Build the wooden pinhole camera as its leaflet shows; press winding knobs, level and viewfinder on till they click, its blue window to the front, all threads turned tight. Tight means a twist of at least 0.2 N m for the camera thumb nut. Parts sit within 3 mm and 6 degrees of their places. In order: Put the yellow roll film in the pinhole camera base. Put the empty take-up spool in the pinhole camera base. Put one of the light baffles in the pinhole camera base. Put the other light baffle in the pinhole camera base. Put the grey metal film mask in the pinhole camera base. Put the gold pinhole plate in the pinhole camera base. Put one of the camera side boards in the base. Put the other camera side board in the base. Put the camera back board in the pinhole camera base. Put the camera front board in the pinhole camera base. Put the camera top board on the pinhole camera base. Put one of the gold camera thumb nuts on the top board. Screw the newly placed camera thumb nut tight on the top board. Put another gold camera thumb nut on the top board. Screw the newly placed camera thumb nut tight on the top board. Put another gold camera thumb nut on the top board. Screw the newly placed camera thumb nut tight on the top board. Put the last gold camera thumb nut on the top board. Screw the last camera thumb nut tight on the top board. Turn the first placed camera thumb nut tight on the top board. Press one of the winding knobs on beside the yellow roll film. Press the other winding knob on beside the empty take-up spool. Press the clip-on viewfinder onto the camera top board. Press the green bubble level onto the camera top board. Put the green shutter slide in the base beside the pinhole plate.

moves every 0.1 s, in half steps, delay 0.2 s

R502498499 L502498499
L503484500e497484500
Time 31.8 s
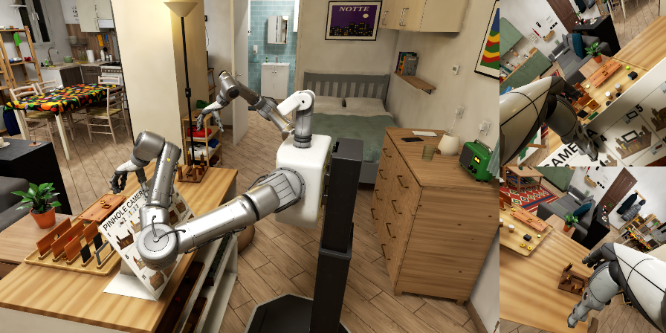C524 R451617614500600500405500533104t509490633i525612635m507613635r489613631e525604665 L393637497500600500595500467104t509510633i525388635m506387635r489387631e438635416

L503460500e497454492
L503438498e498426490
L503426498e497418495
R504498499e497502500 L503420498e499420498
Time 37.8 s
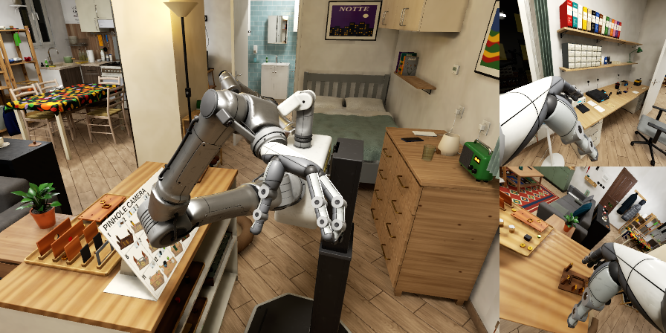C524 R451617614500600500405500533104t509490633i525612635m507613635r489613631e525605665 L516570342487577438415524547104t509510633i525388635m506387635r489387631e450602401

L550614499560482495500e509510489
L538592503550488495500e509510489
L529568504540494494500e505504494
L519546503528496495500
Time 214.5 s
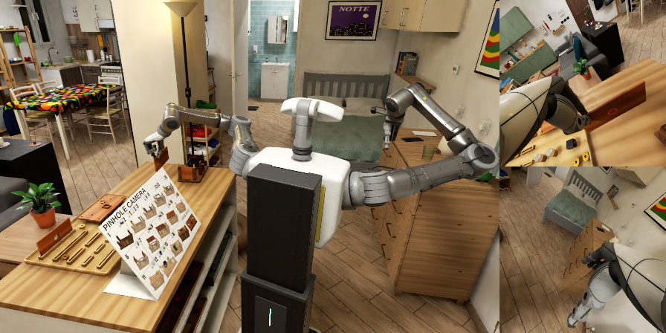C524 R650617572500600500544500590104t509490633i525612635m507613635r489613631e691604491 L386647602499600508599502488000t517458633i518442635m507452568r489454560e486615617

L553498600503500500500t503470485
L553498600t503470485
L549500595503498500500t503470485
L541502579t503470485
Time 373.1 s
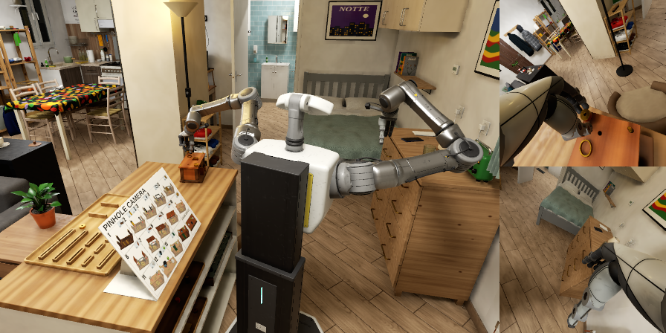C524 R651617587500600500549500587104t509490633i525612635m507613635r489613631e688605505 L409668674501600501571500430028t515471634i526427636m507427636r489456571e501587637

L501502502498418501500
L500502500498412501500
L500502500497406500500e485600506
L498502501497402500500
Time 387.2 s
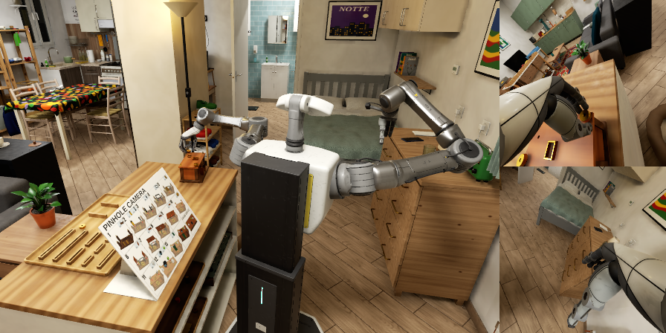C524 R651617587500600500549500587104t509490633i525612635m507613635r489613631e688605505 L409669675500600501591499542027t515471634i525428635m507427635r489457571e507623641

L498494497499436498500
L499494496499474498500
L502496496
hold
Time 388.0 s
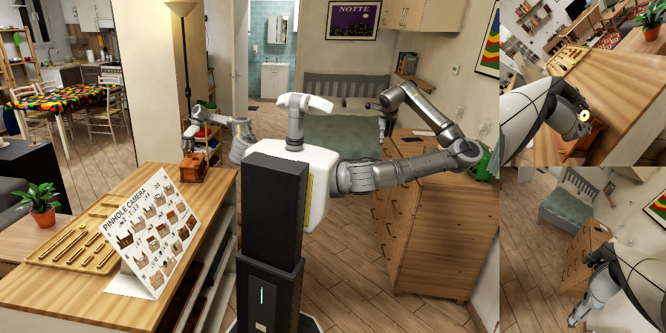C524 R651617587500600500549500587104t509490633i525612635m507613635r489613631e688604505 L409669675500600500546500589027t515471634i525428635m507427635r489457571e487623642

L500496497500508500500t501492501i500508501m500509500
L500496497500514500500t501492501i500503500m500505500
L502498499500526500500t500501500i500499500m500501499
L502498499500542500500t500496498i499501499m500503498r500500498e550506499
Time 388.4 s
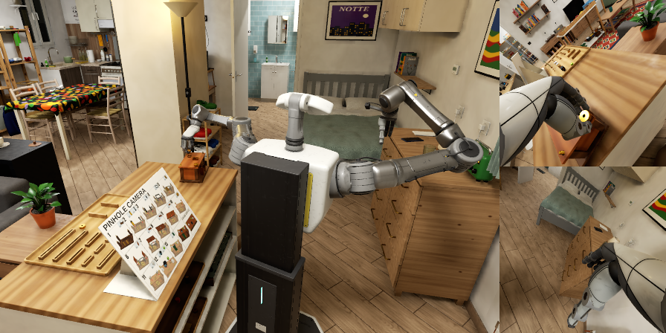C524 R651617587500600500549500587104t509490633i525612635m507613635r489613631e688604505 L409669675500600500548500588019t516467634i526432636m507432636r489457571e488623642

L500498497500566500500t500491496i499505498m500506497r500500497
L502498496501586502500t501490496r500500497e590496496
L502496496501598502500t501489497i499506498m500508497r500500497
L502496496501600502500t500489497r500500497
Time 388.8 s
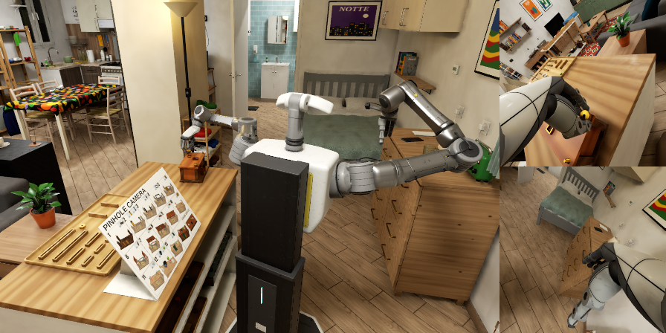C524 R651617587500600500549500587104t509490633i525612635m507613635r489613631e688604505 L409669675501600500572499570018t516466634i525432635m507432635r489457569e497624642

L500496497501598502500t500490498r500500497e552444491
L499496496502596503500t500489497r500499497
L501496494502592503500t500489497r500499497
L501496494501586502500t500489497r500499497e469372487
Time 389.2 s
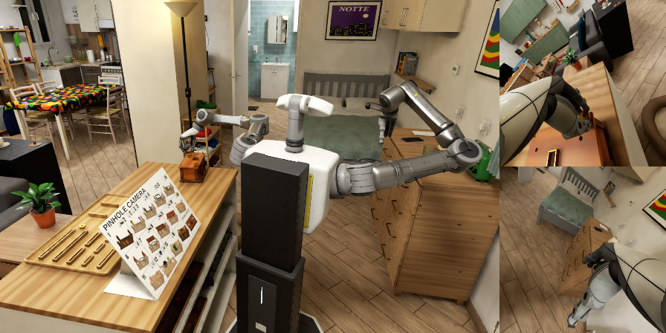C524 R651617587500600500549500587104t509490633i525612635m507613635r489613631e688605505 L409669675502600500600498508017t516466634i525433635m507433635r489457565e512617640

L499496496501580502500t500489497
L499496496500578500500t500489497r500499498e415366472
L498496494502582499500t500489497
L498496494502588499500t500489497r500498499
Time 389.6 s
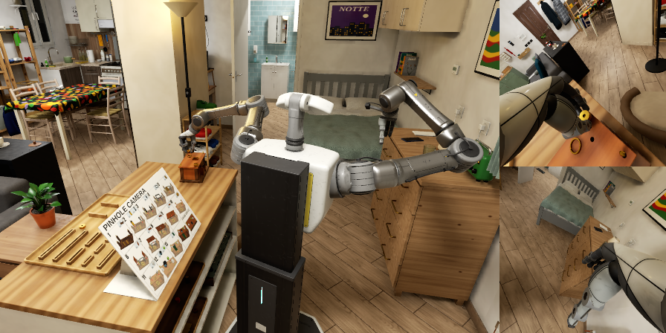C524 R651617587500600500549500587104t509490633i525612635m507613635r489613631e688604505 L409669675500600500586500449017t516466634i525433635m507433635r489455562e506592638

L499496496502594499500t500489497
L499496496502598499500t500490497
L498496497503600498500t500490497e392492478
L498496497502600496500t500490497
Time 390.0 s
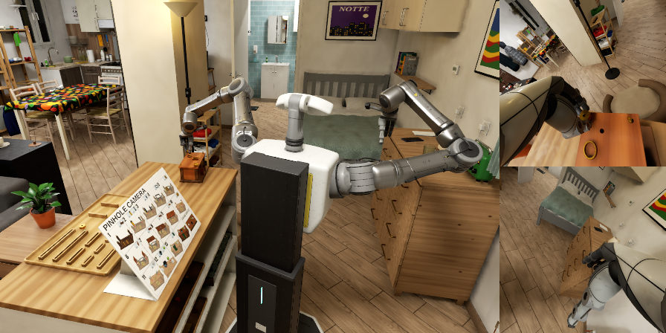C524 R650617587500600500549500587104t509490633i525612635m507613635r489613631e688605505 L409669675499600499542499409016t516465634i525432635m507433635r489453560e485573631

L498496497500600497500t500490497e406524485
L499496496500594497500t500489497
L499496496502562499500t500489497
L499496496502526499500t500489497
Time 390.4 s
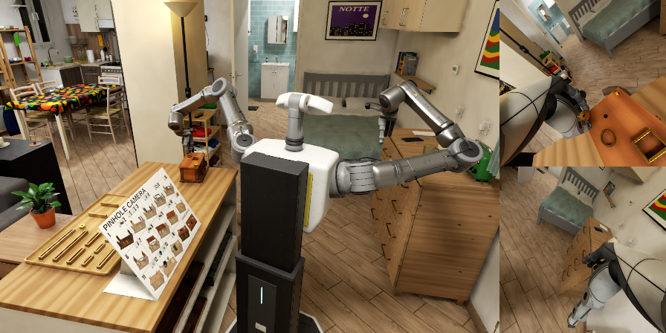C524 R650617587500600500549500587104t509490633i525612635m507613635r489613631e688604505 L409669675500600500473499404016t516465634i525433635m507433635r489453560e465574627

Lt499490497
Lt499489497
Lt499494498i500503499m500505498
L499496496500498500500t500498500i500501500m500502500
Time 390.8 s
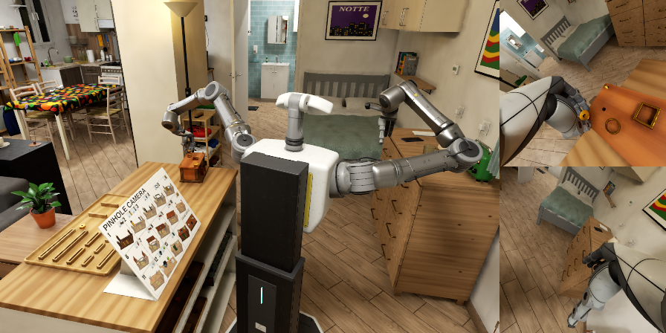C524 R651617587500600500549500587104t509490633i525612635m507613635r489613631e688605505 L409669675500600500448500415016t516465634i525433635m507433635r489453560e458577626

L499496496500494500500t500501500i499500500m500499500
L499496496500488500500i499500500
L500498497500476500500t500501500i500499500
L502498496500444500500t500501500m500500499
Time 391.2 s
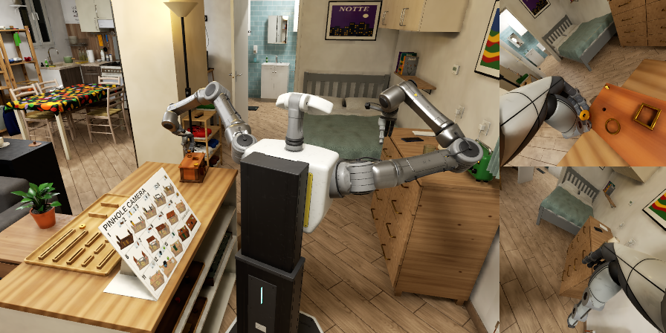C524 R651617587500600500549500587104t509490633i525612635m507613635r489613631e688604505 L408669675500600500450500413019t516466634i525431635m507431636r489453560e459577626

L502496496500414500500t500503500i500498500m500498500e572470508
L505496497500398500500i499498499
L505496497500394500500m500498500e604490520
L503496498498394501500t500501500m500498500r500502504
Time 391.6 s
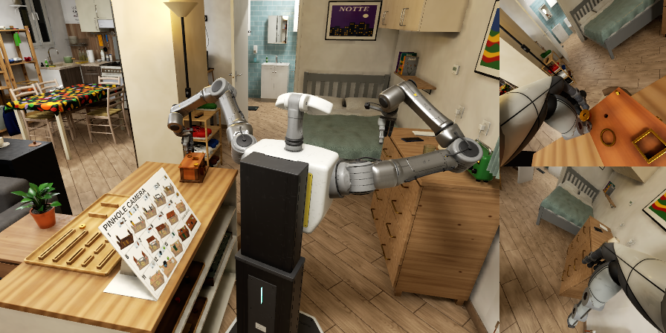C524 R650617587500600500549500587104t509490633i525612635m507613635r489613631e688605505 L408669674501600500493500400023t515468634i526429635m507430635r489453560e466573627

L502496499498398501500t500501500i501500501r500501505e625538532
L503498500500406503500r500501506
L503498500500414503500t500501500r500501505
L503500500500420503500r500502505
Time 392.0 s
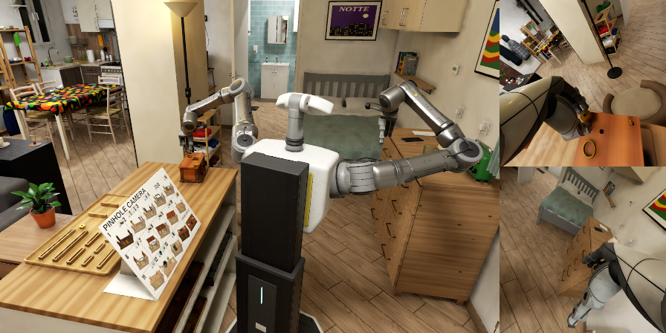C524 R651617587500600500549500587104t509490633i525612635m507613635r489613631e688604505 L409669674502600500561499421026t515470634i525428635m507428635r489455564e488575632

L503500500498422501500r500501504
L503500500498418501500
L500500500498412501500r500500501e540638511
L500502500498404501500
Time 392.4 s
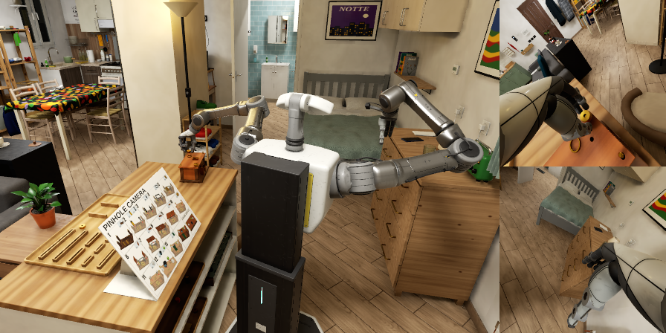C524 R651617587500600500549500587104t509490633i525612635m507613635r489613631e688604505 L409669675502600501594499466027t515470634i526428636m507427636r489456571e509596638

L500502500497398500500
L499502498497394500500e441562510
L496500498497394500500
L496498498497394500500
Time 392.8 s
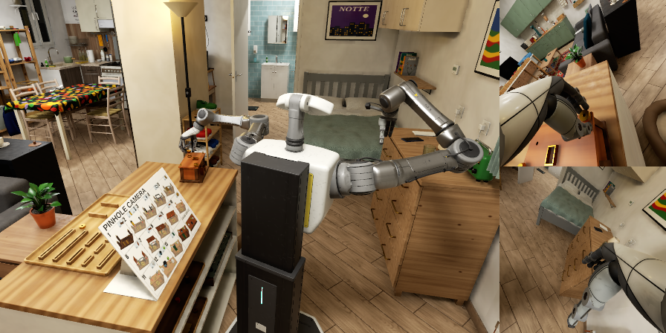C524 R651617587500600500549500587104t509490633i525612635m507613635r489613631e688605505 L409669675501600501594499533027t515471634i526428636m507427636r489456571e511619640

L498498497497400500500e383496506
L498496497499434498500
L499496496499474498500
hold
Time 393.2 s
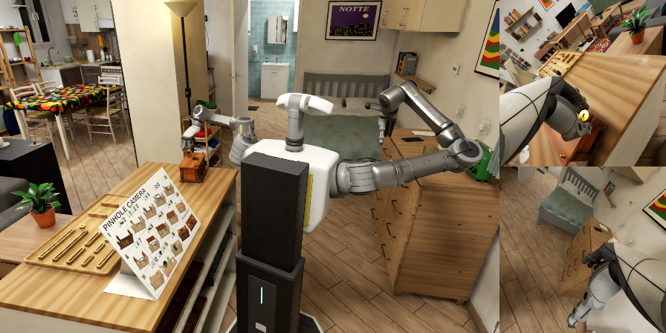C524 R650617587500600500549500587104t509490633i525612635m507613635r489613631e688605505 L409669675499600500550500587027t515471634i526428636m507427636r489456571e492623642

hold
hold
hold
L500498497502502499500t500498501i500505500m500504500
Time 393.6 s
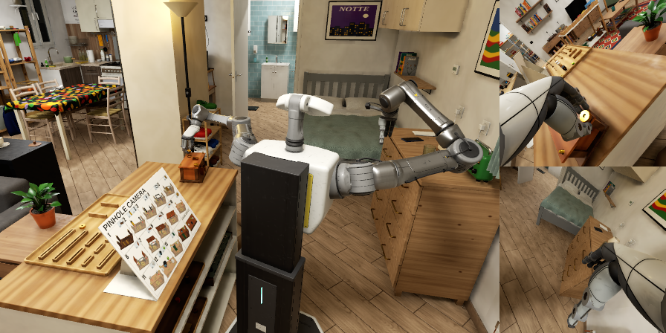C524 R651617587500600500549500587104t509490633i525612635m507613635r489613631e688605505 L409669675500600500546500589027t515471634i526428636m507427636r489456571e487622642

L500498497502504499500t501494501i500506500m500507500
L500498497500508500500t501491501i500506500
L500496497500514500500t501494500i500504500m500501500
L502498499500526500500t500496498i499503499m500503498
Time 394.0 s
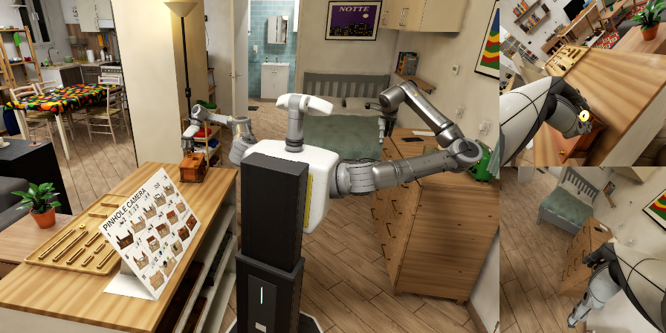C524 R651617587500600500549500587104t509490633i525612635m507613635r489613631e688605505 L409669675501600500547499588019t516467635i526432636m507431636r489456571e488622642

L503498498500542500500t501492497i499505498m500506498r500500498
L502498496501566502500t501490497i499505498m500507498r500500497e578506497
L503498498501588502500t501489497i499506498m500506498r500500497
L505496497501600502500t501488496m500506497r500500497e589484491
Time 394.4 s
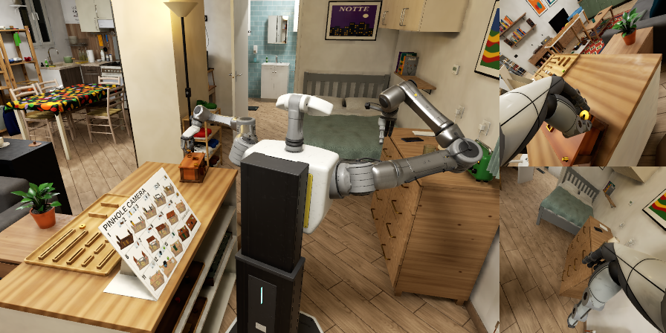C524 R650617587500600500549500587104t509490633i525612635m507613635r489613631e688605505 L409669675501600500566499575017t516466634i526434636m507432636r489456570e494623642

L502496496501604502500t501487496i499507498m500507497r500500497
L501496494501602502500t501488496r500500497e554430489
L501496494502600503500t501488496r500499497
L500496493502594503500t501487496i498506498r500499497
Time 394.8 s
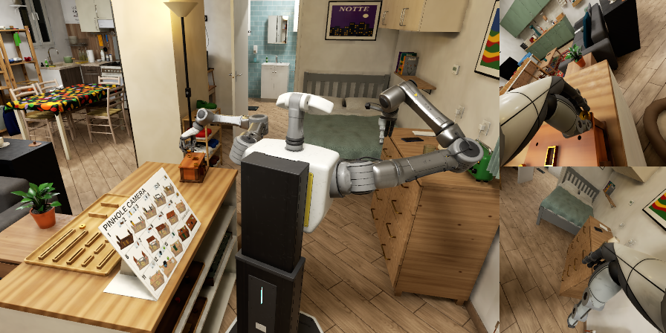C524 R651617587500600500549500587104t509490633i525612635m507613635r489613631e688604505 L409669675502600500599498515016t516466634i526434635m507432635r489456566e510619640

L498496494501586502500t501487496r500499497
L498496494501582502500t501488496e424354475
L498496494501580502500t501488496r500499498
L498496494500584500500t501488496
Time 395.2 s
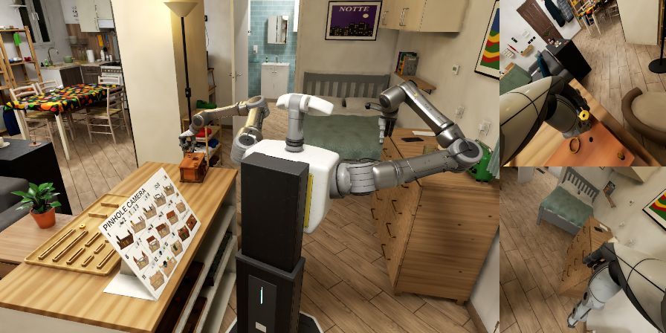C524 R651617587500600500549500587104t509490633i525612635m507613635r489613631e688605505 L409669675501600500588499452016t516465634i526434636m507432635r489455562e509596638

L498496494500590497500t500488497i499507498r500499499e375414458
L499496496500598497500t500488497m499508497
L499496496503602498500t500488497e378474465
L498496497503604498500t500489497
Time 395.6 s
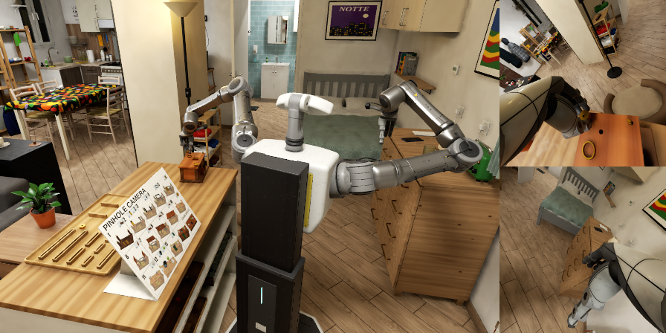C524 R651617587500600500549500587104t509490633i525612635m507613635r489613631e688605505 L409669675500600499545499411016t516465634i526434636m507432636r489454560e487572631

L498496497503598498500t500488497e404516482
L498496497502564499500t500488497
Lt500488496m500507497
Lt500488496
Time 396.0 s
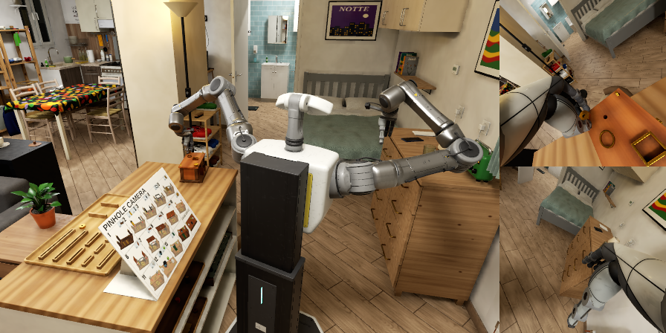C524 R650617587500600500549500587104t509490633i525612635m507613635r489613631e688605505 L409669675500600500478500402016t516466634i526434636m506433635r489454560e465570625

Lt500488496
Lt500492498i499505499m500505498
Lt500492498
L501494494t499492498
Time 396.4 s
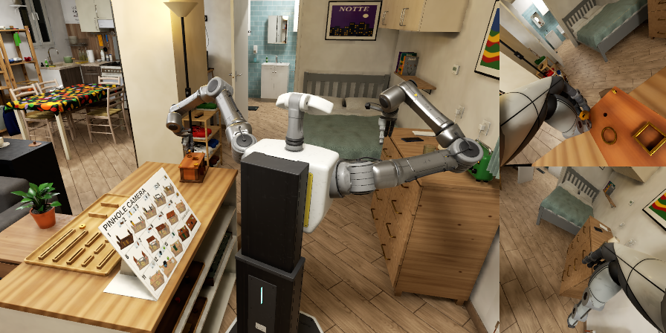C524 R651617587500600500549500587104t509490633i525612635m507613635r489613631e688604505 L408669675500600500474500403016t516465634i526434636m506433635r489454560e462571625

Lt499491498
Lt500490497i499506498
L502494496t500489497m500507498
Lt499492498i499505498m500505498
Lt499490497m500506497
Lt500495499i499503499m500503499
L499494496500498500500t500499500i500500501m500500501
L499494496500492500500t500501500m500499500
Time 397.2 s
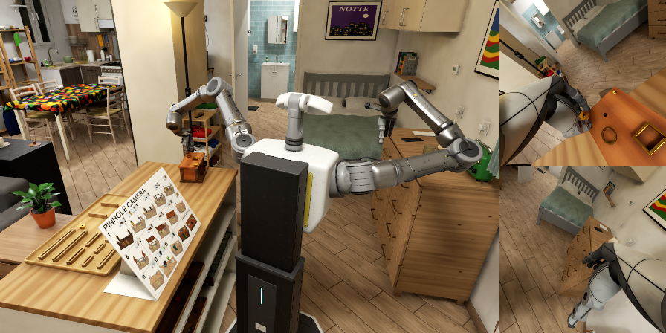C524 R650617587500600500549500587104t509490633i525612635m507613635r489613631e688604505 L408669674500600500474500403016t516466634i526434636m506432635r489454560e462571625

L499496496500484500500i500499500
L499498496500460500500t500501500m500500499
L500498497500426500500t500501500i500499499m500499500e567486512
L503496498500400500500t499505500i500495499m500495500r500500501
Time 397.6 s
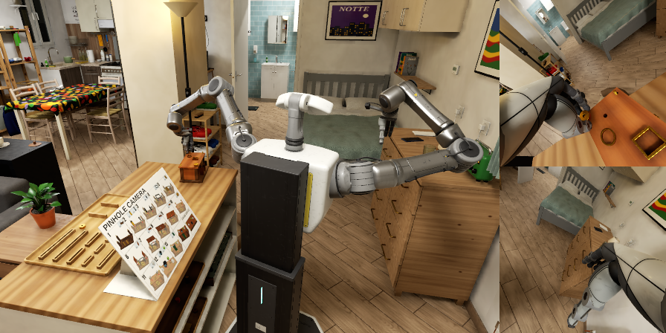C524 R651617587500600500549500587104t509490633i525612635m507613635r489613631e688604505 L408669674501600500482500402020t516467634i527432636m506430636r489454560e463571625

L503496498498392501500t499504500i499495499m500496500r500502505e621512530
L503496498498396501500m500499500r500501506
L502498499500406503500i499499500r500501506
L502498499500414503500i500501500m501501499r500501506
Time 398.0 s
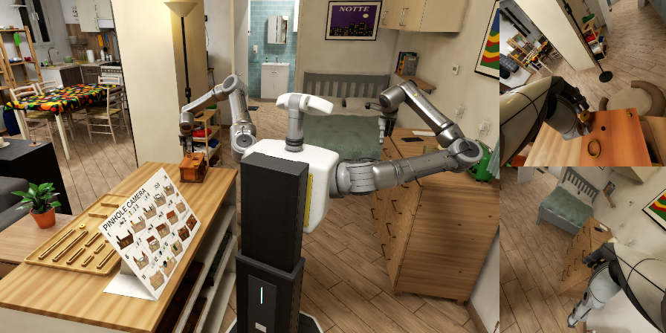C524 R651617587500600500549500587104t509490633i525612635m507613635r489613631e688605505 L408669674502600500549499413028t515471634i526427635m506426636r489455564e480570629

L501500502500418503500
L501500502498418501500i500501500
L500500500498414501500r500500501
L502500499498408501500e529644514
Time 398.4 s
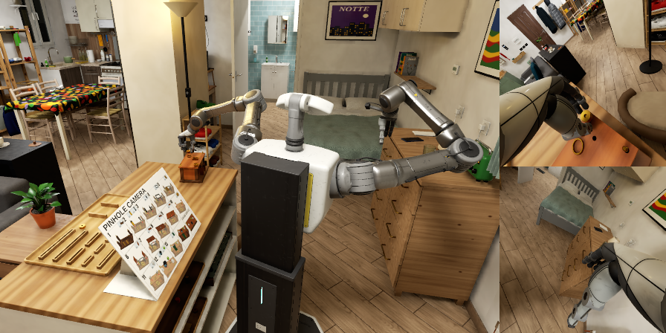C524 R651617587500600500549500587104t509490633i525612635m507613635r489613631e688604505 L409668674501600501590499456028t515471634i526427635m507428635r489456570e504588637

L500502500497400500500
L499502498497394500500e458588510
L496502498497390500500
L497498500497388500500e405524508
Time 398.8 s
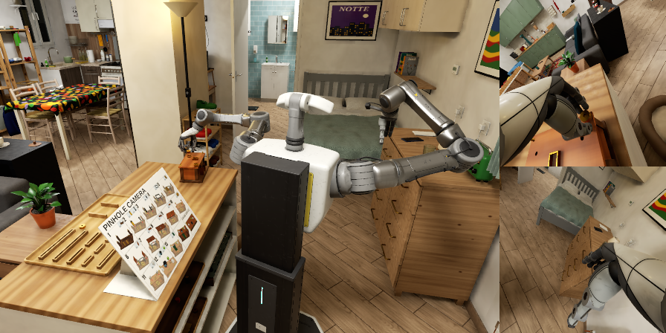C524 R651617587500600500549500587104t509490633i525612635m507613635r489613631e688604505 L409668675501600501598498521027t515471634i526428635m507428635r489456571e512615640

L496500498497388500500
L498496497497414500500
L498494494497456500500
hold
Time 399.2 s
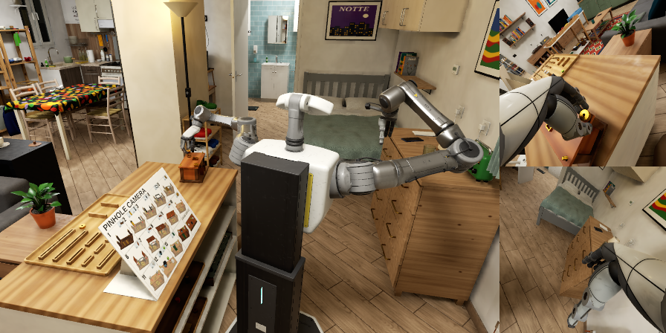C524 R651617587500600500549500587104t509490633i525612635m507613635r489613631e688605505 L409669675499600501555500583027t515471634i526428635m507428635r489456571e495623642

L502494496500498497500
hold
hold
L500500497500502500500t501496500i500503500m500503500
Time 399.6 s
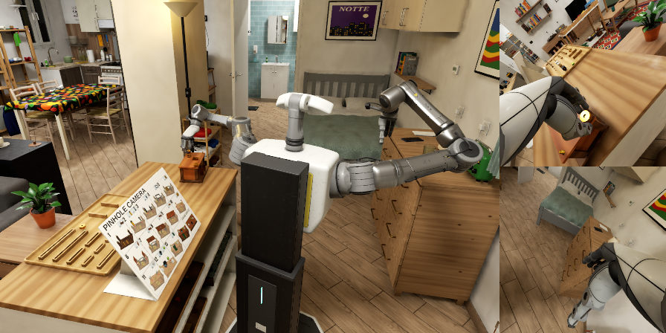C524 R651617587500600500549500587104t509490633i525612635m507613635r489613631e688604505 L409669675500600500546500589027t515471634i526428635m507428635r489456571e487622642

L500500497500504500500t501494500i500507500m500506500
L500498497500510500500i500509500m500509500e509496503
L500496497500516500500i500505500m500505500
L503498498502526499500t500496499i500500499m499500500
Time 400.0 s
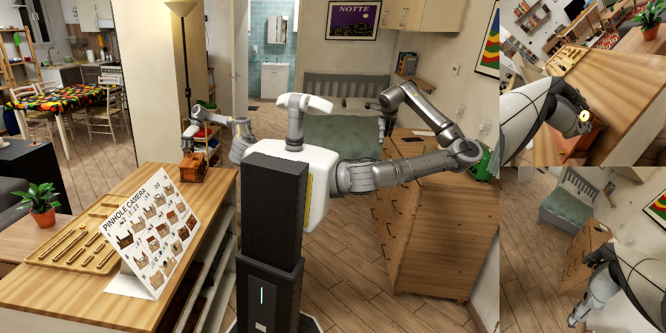C524 R651617587500600500549500587104t509490633i525612635m507613635r489613631e688604505 L408669675500600500547500588020t516468635i526432636m507431635r489456571e487622642

L502498499500540500500t501490497i499502498m499501498r500500498
L503498498500564500500t501486496i499505498m499504497r500500497
L502498496501584502500t501487496i499507498m500505498r500500497e589498494
L502496496501592502500t501488496r500500497
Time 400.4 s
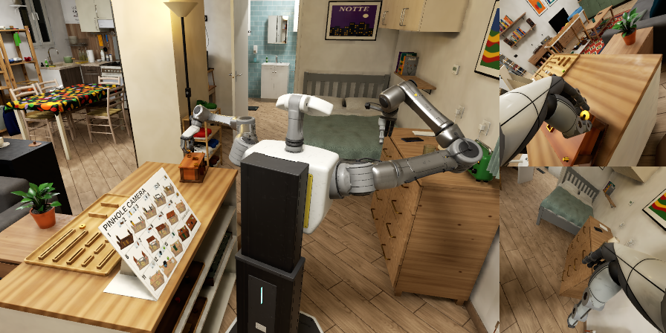C524 R651617587500600500549500587104t509490633i525612635m507613635r489613631e688605505 L409669675501600500566499575018t516466634i526432635m506432635r489456570e493622642

L502496496501594502500t501488496r500500497
L500496497501596502500t500489497i498508498r500500497e552448491
L499496496502594503500t500489497m500505498r500499497
L499496496502588503500t500488497r500499497e500390490
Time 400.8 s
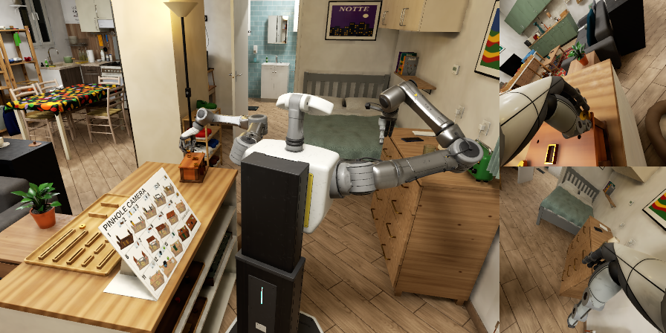C524 R651617587500600500549500587104t509490633i525612635m507613635r489613631e688605505 L409669675502600500598498520017t516465634i526432635m506433635r489456566e509619641

L499496496501582502500t500488497r500499497
L500496497502578499500t500488496
L499496496502574499500t500488496r500499498
L499496496503576500500t500488496e394372460
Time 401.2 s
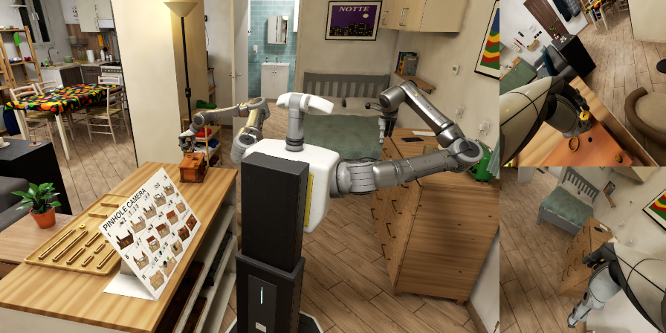C524 R651617587500600500549500587104t509490633i525612635m507613635r489613631e688604505 L409669675500600500591499459017t516466634i525432635m507433635r489455562e509598638

L499496496502578499500t500488497r500499499
L500496497502586499500t500488497e372422453
L500496497502592499500t500489497
L500496497503596498500t500488496e386480465
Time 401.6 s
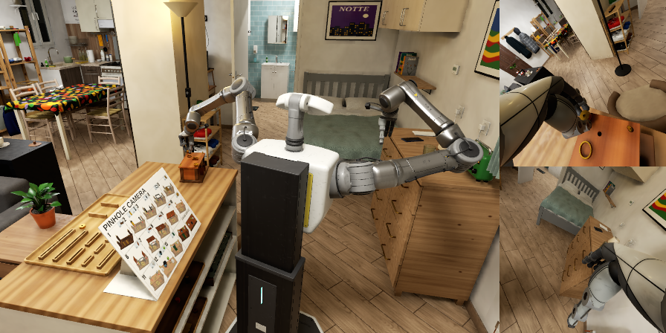C524 R651617587500600500549500587104t509490633i525612635m507613635r489613631e688605505 L409669674500600499557499418017t516465634i525432636m507433635r489454560e490573631

L500496497502596496500t500489497
L500496497500596497500t499489497e407520482
L500496497502590499500t499489497
L499496496502558499500t499488496
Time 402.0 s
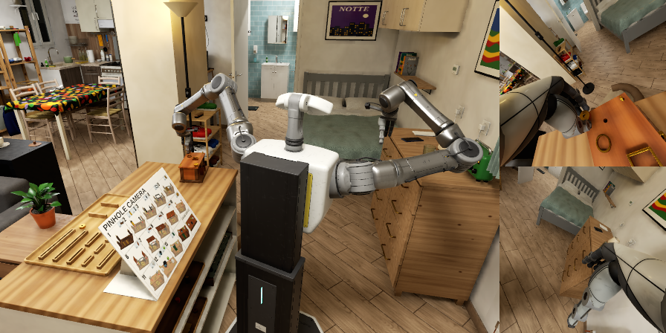C524 R650617587500600500549500587104t509490633i525612635m507613635r489613631e688605505 L408669674500600500494500400017t516465634i525432636m507433635r489454560e467567624

L499496496500524497500t499488496
Lt499488497
Lt499492498i499506498m500503499
Lt499494499i500504499m500502500
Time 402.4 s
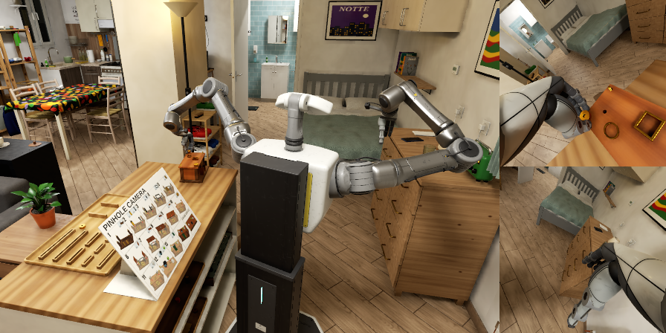C524 R651617587500600500549500587104t509490633i525612635m507613635r489613631e688605505 L408669674500600500460500408017t516466634i525432636m507433635r489454560e457571623

L499496496500498500500t500498500i500502500m500501500
L499496496500494500500t500500499i499500500m500500499
L499498496500486500500t500501499i499500499m500500499
L501498494500476500500i500500499m500500499
L501498494501446502500t500501500i500499500m500499500e542478505
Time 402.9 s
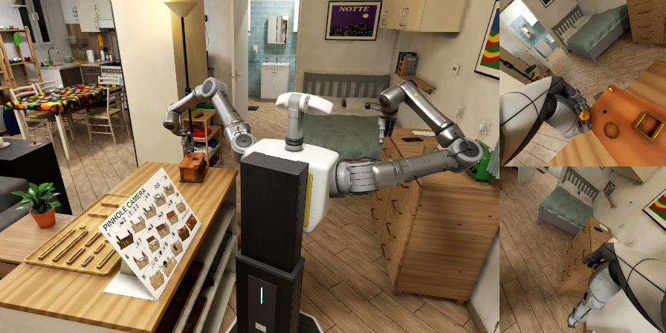C524 R651617587500600500549500587104t509490633i525612635m507613635r489613631e688604505 L408669674501600500462500408019t516466634i526431636m507432635r489454560e457571623

L502496496501418502500t499503500i500497500m500498500
L502496496500402500500m500497500e594482520
L503496498498398501500i500498500
L503496498498400501500m500499500e622524539
